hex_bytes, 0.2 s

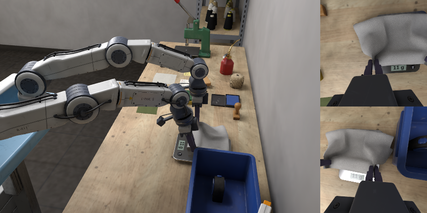R 125 679 801, 29 95 10, -15 15 -98, 3. L 157 680 964, 5 100 0, -17 1 -99, 7. Camera 1651, 0 53 85, 100 0 0

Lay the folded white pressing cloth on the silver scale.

7588178537D279E7FDFB77748078748087BA802F0C
